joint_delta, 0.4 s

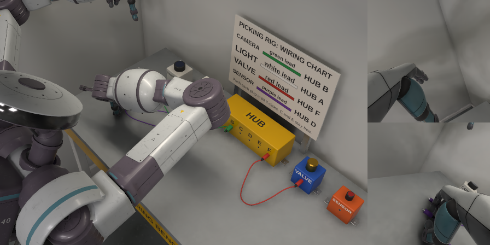R joints 132 -1 -109 110 -127 70 -81, 557 302 -1, 0 0 -100, 91 41 0, 12, tips 24 36 133, 26 81 135, 9 55 93. L joints 148 58 -104 91 69 -115 111, 756 516 276, 1 0 -100, 0 -100 0, 119, tips 22 14 152, 30 -130 154, 6 -130 154. Torso joints 358. Base. Camera -36 -740 1209, 44 50 -74, 75 -66 0

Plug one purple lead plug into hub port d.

R500500500500500500500492t500505500i501492500m500500499 Li500500500m500500500
